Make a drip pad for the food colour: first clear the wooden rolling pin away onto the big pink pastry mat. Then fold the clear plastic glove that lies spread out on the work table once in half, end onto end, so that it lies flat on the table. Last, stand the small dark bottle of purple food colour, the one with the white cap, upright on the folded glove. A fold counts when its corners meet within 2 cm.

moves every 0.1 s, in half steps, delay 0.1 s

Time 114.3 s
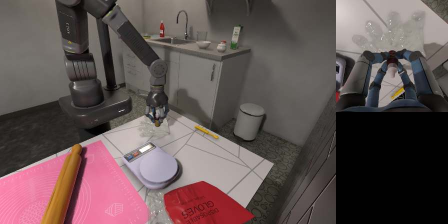C530 R492611421500600500589500546022t500482646i520500646m500520646r481500647e429483408

hold
hold
hold
hold
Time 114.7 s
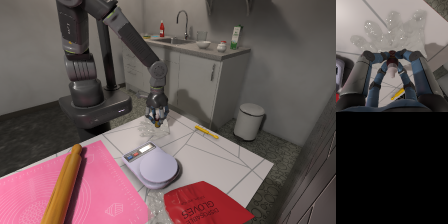C530 R492611421500600500589500546022t500482646i520500646m500520646r481500647e429483407

Rt500504498i492500497m500493497r507500497
Rt500500499i499500500m500499500r501500500
Rt500499500i501500500m500501500r499500500
Rt500499500i502500500m500502500r499500500
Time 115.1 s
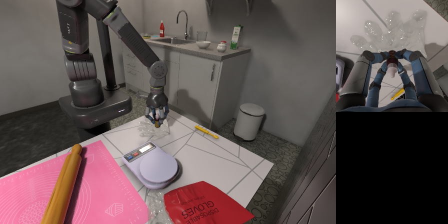C530 R492611421500600500589500546023t500481646i520500647m500520647r480500647e429483408

Rt500498500i502500500m500502500r498500500
Rt500497500i503500500m500503500r497500500
Rt500491500i508500500m500508500r491500500
Rt500488501i511500500m500510500r489500500
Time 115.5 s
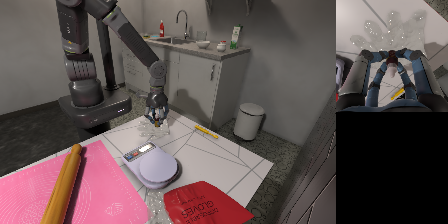C530 R492611421500600500589500546029t500478646i523500647m500523647r478500647e429483407

Rt500490500i509500500
Rt500495500
hold
Rm500501500
